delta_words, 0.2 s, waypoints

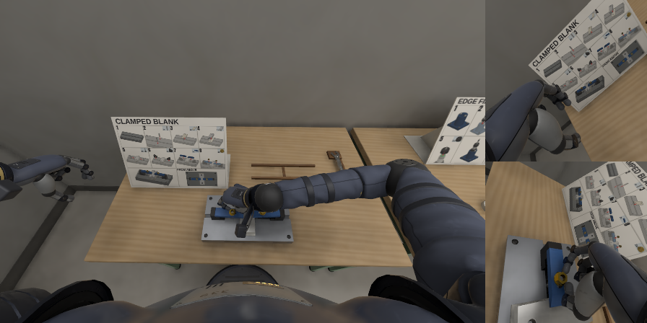R -34 597 229, -2 100 -1, -84 -1 54, 2, tips 10 35 107, 24 59 110, 7 44 72, -10 41 63, -22 41 57. L -433 408 221, 0 100 0, -16 0 -99, 49, tips 15 -15 124, 24 -78 125, 6 -79 125, -10 -40 66, -21 -39 60. Base. Camera 680, 0 80 59, 100 0 0

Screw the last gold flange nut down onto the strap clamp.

R left 1 up 1 near 2 tipaway 0 close 2t508503498i496496497m500500500r500500500l500500500 L near 1 tipaway 0 open 1t500499500i500500500m500500500r500500499l500500500 B500500500
